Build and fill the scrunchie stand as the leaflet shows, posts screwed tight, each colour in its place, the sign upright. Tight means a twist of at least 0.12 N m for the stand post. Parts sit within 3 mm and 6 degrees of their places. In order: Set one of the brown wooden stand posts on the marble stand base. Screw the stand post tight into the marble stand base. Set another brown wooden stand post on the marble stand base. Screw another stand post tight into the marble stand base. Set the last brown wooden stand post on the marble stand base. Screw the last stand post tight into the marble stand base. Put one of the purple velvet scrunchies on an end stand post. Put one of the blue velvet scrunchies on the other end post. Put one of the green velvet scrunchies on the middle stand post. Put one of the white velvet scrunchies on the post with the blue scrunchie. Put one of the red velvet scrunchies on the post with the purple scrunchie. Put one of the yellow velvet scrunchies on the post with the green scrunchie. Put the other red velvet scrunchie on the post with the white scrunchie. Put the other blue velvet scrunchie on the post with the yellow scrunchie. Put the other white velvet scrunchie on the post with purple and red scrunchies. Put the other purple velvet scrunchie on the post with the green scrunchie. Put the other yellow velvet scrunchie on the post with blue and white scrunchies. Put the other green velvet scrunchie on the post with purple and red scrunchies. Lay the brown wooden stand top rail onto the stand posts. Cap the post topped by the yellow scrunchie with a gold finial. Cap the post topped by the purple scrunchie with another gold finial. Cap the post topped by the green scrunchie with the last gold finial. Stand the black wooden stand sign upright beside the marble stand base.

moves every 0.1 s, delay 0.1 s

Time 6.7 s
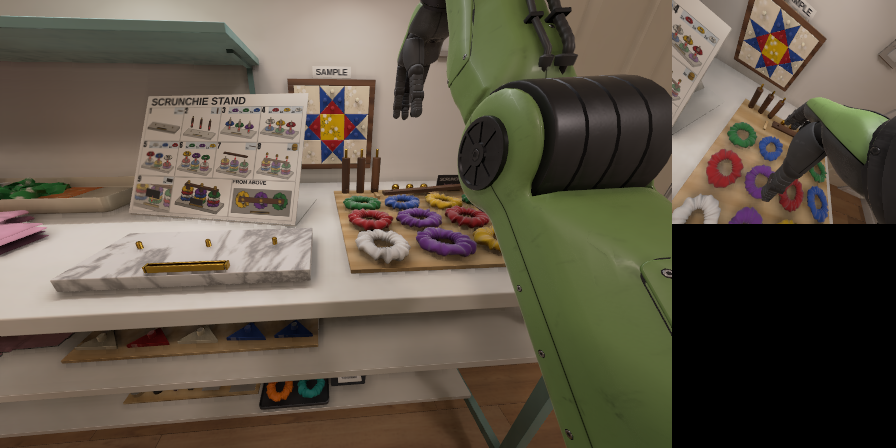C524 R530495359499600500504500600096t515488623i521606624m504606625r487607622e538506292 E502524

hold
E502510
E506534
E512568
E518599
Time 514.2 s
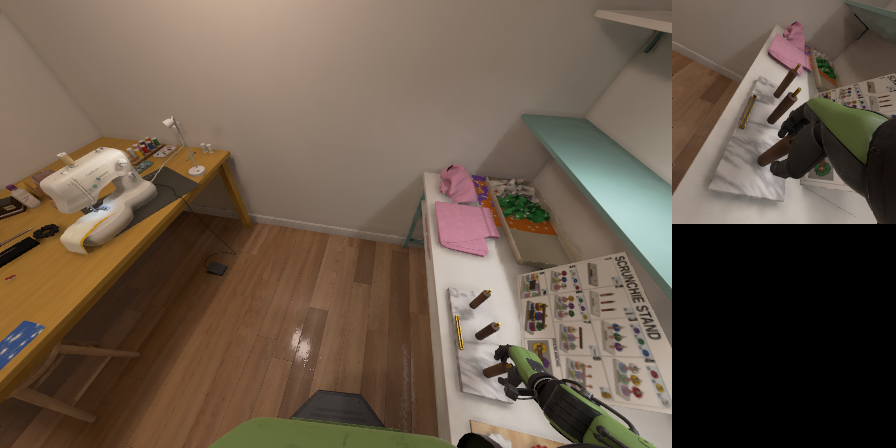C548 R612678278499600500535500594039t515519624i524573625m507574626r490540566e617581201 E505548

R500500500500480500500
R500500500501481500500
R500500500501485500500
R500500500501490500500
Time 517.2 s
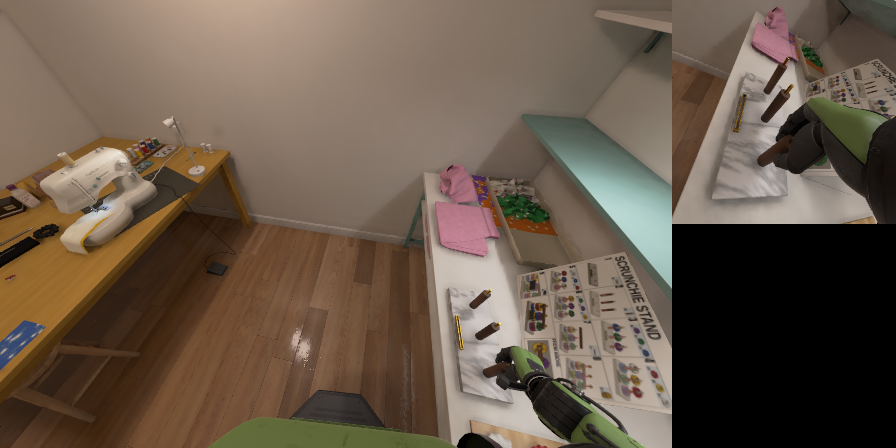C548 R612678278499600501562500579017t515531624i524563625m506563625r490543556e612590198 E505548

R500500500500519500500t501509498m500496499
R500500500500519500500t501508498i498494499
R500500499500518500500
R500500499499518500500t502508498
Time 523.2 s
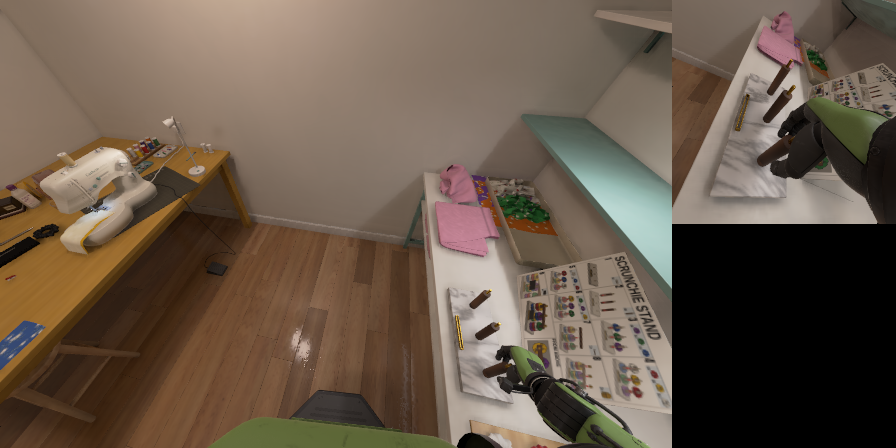C548 R612678278499600500545500589039t515520624i524573625m506574625r490540566e617582201 E505548

R499500500500481500500
R499500500500480500500
R500500500501481500500
R501500500501485500500
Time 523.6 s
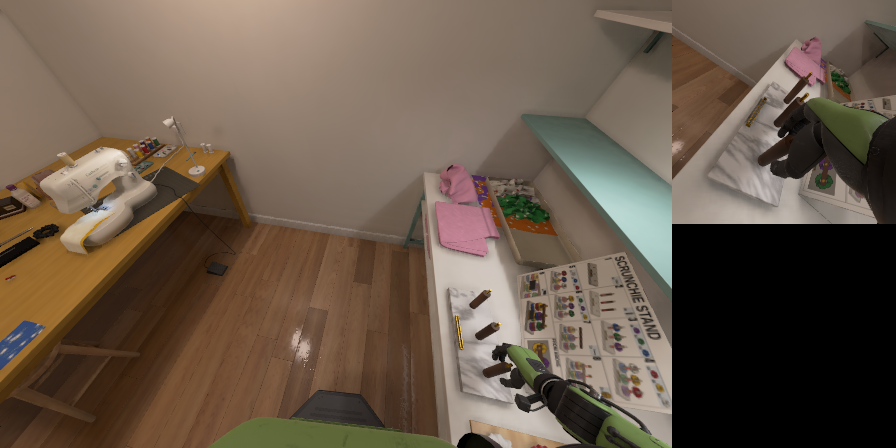C548 R612678278500600500517500599039t515520624i524573625m506574625r490540566e620577204 E505548

R500500500501489500500
hold
hold
R500500500
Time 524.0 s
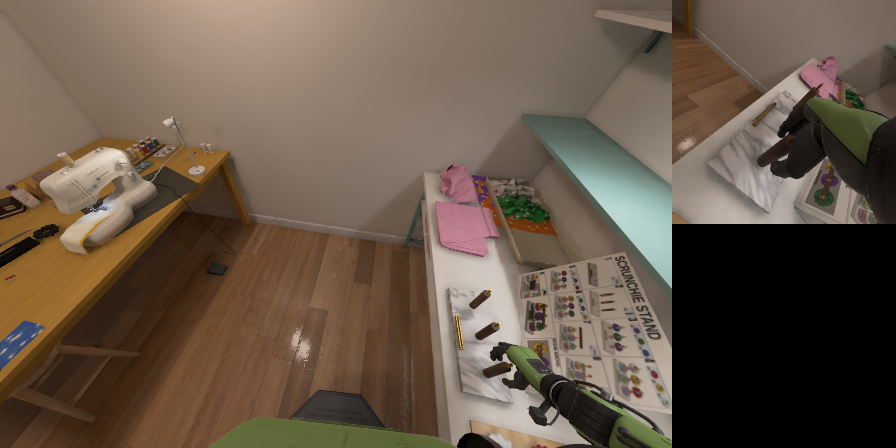C548 R612678277500600501504499600039t515520624i524573625m506574625r490540566e620576205 E505548

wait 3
Rt500508500i499491500m500492500
Rt500505500i499498500m500499500
Rt501519496i499491498m500492498r500500498
Rt500504500i500495500m500495500r500500501
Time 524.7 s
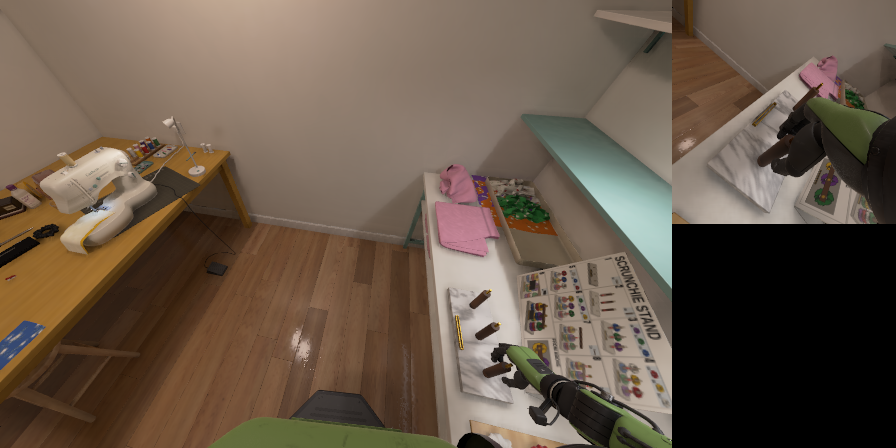C548 R612678277500600501505499600029t515525624i523569625m506570625r490540566e620576205 E505548

Rt500502500i500496500m500496500r500500501
Rt500494501i500503501m500497501r500500501
R500500501500501500500t500506499i500497499m500498499
R500500500499505500500t502520494i499489497m500491497r500500497
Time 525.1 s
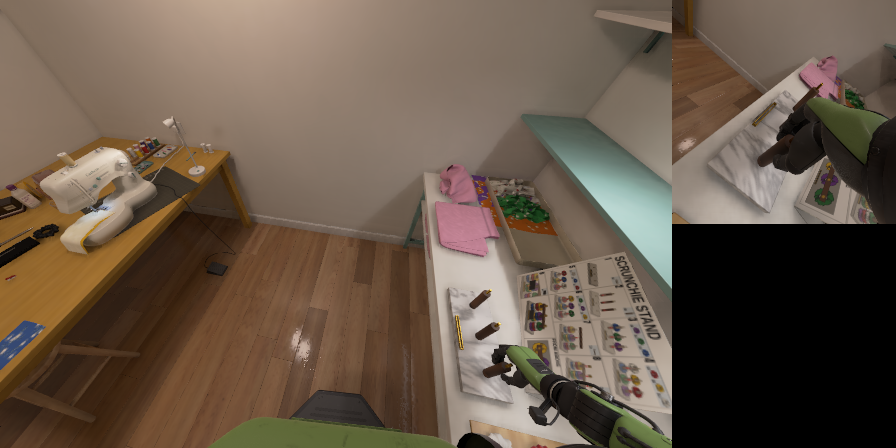C548 R612678277500600501505499600023t515528624i523566625m506565625r490540566e620576205 E505548

R499500500499510500500t503532488i498483495m499487494
R499500500499514500500t503525491i498487496m499489496r500500497
R499500501499517500500t503523491i498487496r500500497
R499499501499519500500t504522492i498488496r500500497
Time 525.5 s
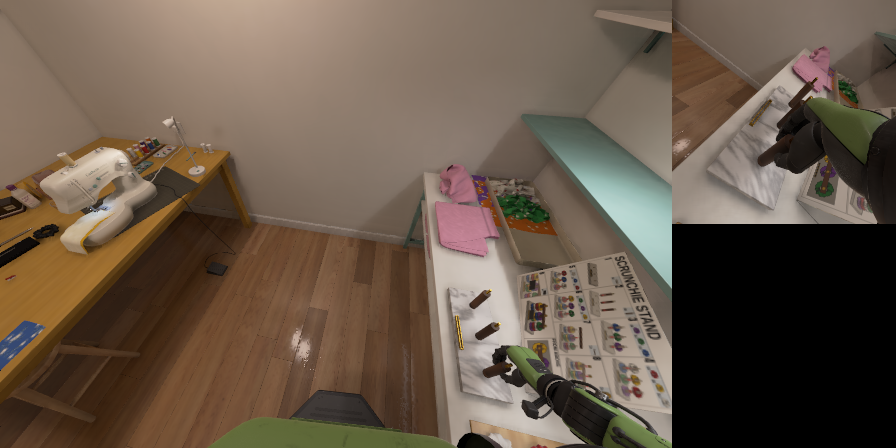C548 R612679278500600500521500598015t514532624i524563625m505562624r490540563e619579203 E505548

R499499500500519500500t504520493i498489497m500492497r500500497
R500500500500519500500t504516494i498491497m500493497r500500497
R500499500500518500500t503513496i499493498m501495498
R499499500500518500500t503512496m501496499r500501497
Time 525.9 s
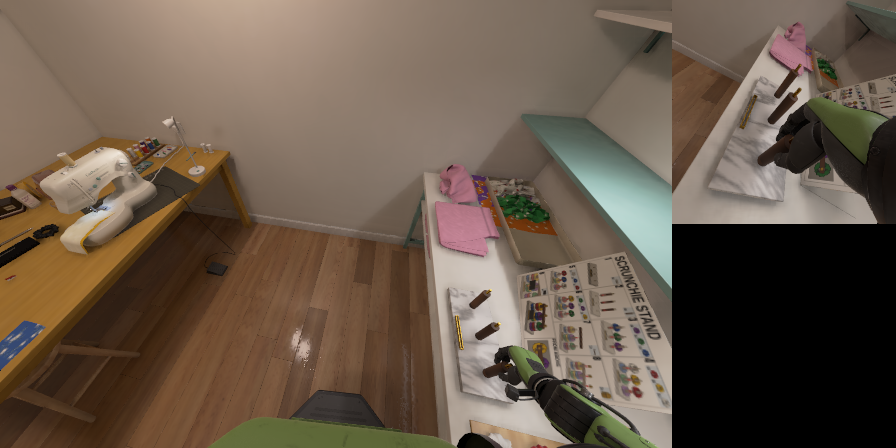C548 R612678278499600500547500588016t515532624i524563625m505562624r490540559e615585199 E505548

R499500500500519500500t502511497i499493498m500497499
R500499500500519500500t502510497i498494498m500497499
R500499500500518500500t502511497r500501499
R500500500500518500500i498493498m500496498
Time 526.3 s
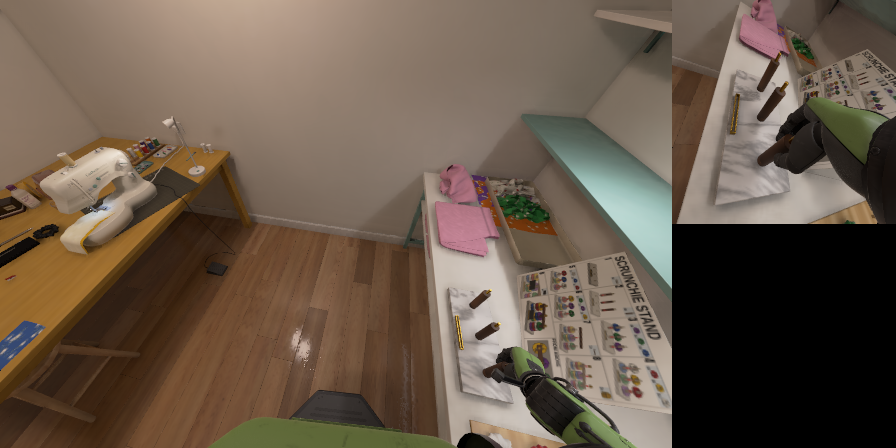C548 R612678278500600501569500572017t515531624i524564625m506562624r490541557e610593197 E505548

R500499500500519500500t502513496r500501499
R500499500500519500500t503514496i499492498m500495498r500501499
R500500500499519500500
R500499500499518500500
